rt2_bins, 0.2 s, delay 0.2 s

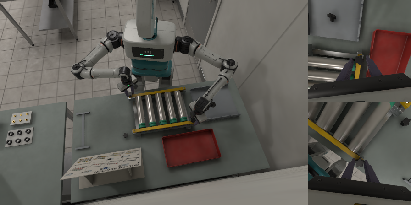R 323 -117 966, 1 0 -100, 70 -71 1, 35. L 479 341 967, 0 0 -100, 85 52 0, 50. Base. Camera 931 134 2127, -43 -5 -90, -11 99 -1

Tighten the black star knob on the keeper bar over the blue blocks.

0 128 128 128 128 128 128 204 128 128 128 128 128 128 255 128 128 128
